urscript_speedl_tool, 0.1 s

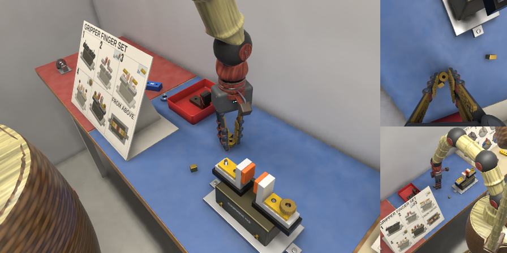R 68 528 536, 0 100 0, -95 0 -30, 25. Camera 554, -6 66 75, 100 9 0

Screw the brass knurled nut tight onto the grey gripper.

speedl(in_tool([0.003, 0.006, -0.089, 0.00, 0.00, 0.00]), a=5)
rq_move(229)
